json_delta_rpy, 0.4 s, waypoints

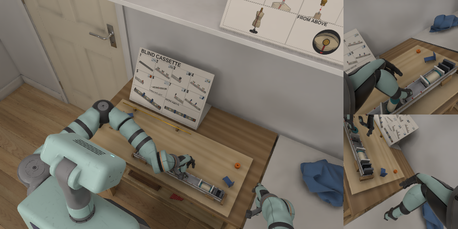R 442 -427 142, 0 0 -100, 91 42 0, 74, tips 13 -4 104, 17 81 107, 3 83 105. L 445 -150 105, -1 -37 -93, -100 4 -1, 26, tips 12 -13 104, 13 -66 105, 5 -36 61. Base. Camera -39 -340 1128, 54 31 -78, 50 -87 0

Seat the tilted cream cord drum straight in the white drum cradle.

{"right": {"position": {"x": -0.4, "y": 0.3, "z": 0.3}, "rotation": {"roll": -0.1, "pitch": 0.0, "yaw": 0.0}, "grip": 0.92, "thumb": {"thumb_x": -0.1, "thumb_y": -0.3, "thumb_z": 0.0}, "index": {"index_x": 0.2, "index_y": 3.5, "index_z": -1.9}, "middle": {"middle_x": 0.0, "middle_y": 0.2, "middle_z": 0.0}}, "left": {"position": {"x": 0.7, "y": 101.9, "z": -8.8}, "rotation": {"roll": -25.8, "pitch": 1.3, "yaw": -2.6}, "grip": 0.31, "thumb": {"thumb_x": 0.0, "thumb_y": -0.6, "thumb_z": 0.0}, "index": {"index_x": 0.0, "index_y": 0.6, "index_z": 0.0}, "middle": {"middle_x": 0.0, "middle_y": -0.1, "middle_z": 0.1}}, "base": {"forward": 0.0, "left": -0.1, "turn_left": 0.0}}
